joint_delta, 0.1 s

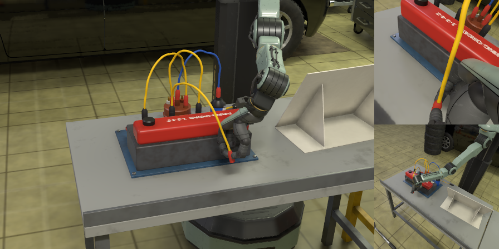R joints 17 48 43 -24 -101 145, 695 -286 80, 33 -13 -93, -89 -37 -26, 3, tips 22 39 128, 24 68 131, 8 54 76, -13 52 68. Torso joints 658. Base. Camera 1908 -668 843, -87 18 -46, 19 98 2

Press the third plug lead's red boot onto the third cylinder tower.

R500501488501510504497t502511495i503489494m500500500r500500500 T527 B500500500
